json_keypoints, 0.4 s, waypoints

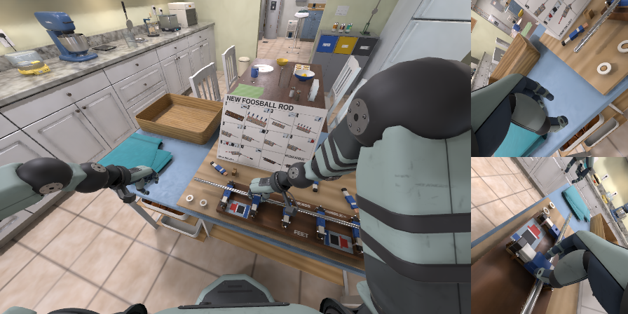R 403 -83 898, 1 2 -100, 35 93 2, 9, tips 13 24 104, 13 55 105, 5 38 53, -8 36 47. L 438 287 936, -1 0 -100, -94 35 1, 21, tips 12 -16 104, 12 -63 105, 5 -37 63, -9 -34 55. Base. Camera 133 0 1413, 68 -2 -73, -2 -100 0
{"right": {"points": [401.4, -85.1, 1017.5, 397.6, -96.4, 897.2, 407.9, -69.2, 897.8], "thumb": [12.7, 24.4, 104.4], "index": [13.4, 54.5, 105.3], "middle": [5.3, 37.7, 52.7], "ring": [-8.4, 36.0, 47.0]}, "left": {"points": [438.7, 287.6, 1056.0, 418.3, 294.2, 936.2, 456.8, 280.0, 935.9], "thumb": [12.3, -16.1, 104.3], "index": [12.3, -62.7, 105.3], "middle": [5.0, -36.8, 62.6], "ring": [-8.7, -34.1, 55.1]}, "base": [0.0, 0.0, 0.000]}

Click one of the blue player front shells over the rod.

{"right": {"points": [401.1, -84.7, 1008.6, 398.9, -91.8, 888.4, 406.0, -73.1, 888.9], "thumb": [15.7, 51.4, 93.4], "index": [18.0, 26.9, 92.8], "middle": [5.2, 37.7, 52.7], "ring": [-8.4, 36.0, 46.9]}, "left": {"points": [438.3, 287.4, 1056.3, 417.8, 294.2, 936.5, 456.6, 279.8, 936.2], "thumb": [12.4, -15.9, 104.3], "index": [12.1, -62.9, 105.3], "middle": [4.9, -37.2, 63.0], "ring": [-8.7, -34.2, 54.4]}, "base": [0.2, 0.0, 0.000]}
